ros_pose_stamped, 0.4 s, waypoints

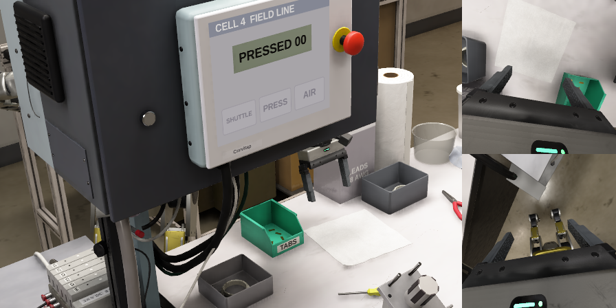R 341 11 217, 0 0 -100, 0 -100 0, 110. L 359 628 120, 17 20 -96, 68 -73 -3, 103. Camera 2001 717 1033, -88 -18 -44, -17 98 -6
right_pose: {position: {x: 0.3411, y: 0.0108, z: 0.2167}, orientation: {x: -1.000, y: 0.000, z: -0.001, w: 0.001}}
right_gripper: {position: 0.1100}
left_pose: {position: {x: 0.3594, y: 0.6278, z: 0.1199}, orientation: {x: -0.922, y: -0.363, z: -0.118, w: 0.060}}
left_gripper: {position: 0.1031}

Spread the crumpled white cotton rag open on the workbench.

right_pose: {position: {x: 0.3411, y: 0.0108, z: 0.2165}, orientation: {x: -1.000, y: 0.000, z: 0.000, w: 0.001}}
left_pose: {position: {x: 0.4936, y: 0.6774, z: 0.0498}, orientation: {x: -0.943, y: -0.285, z: -0.165, w: 0.049}}
left_gripper: {position: 0.0237}
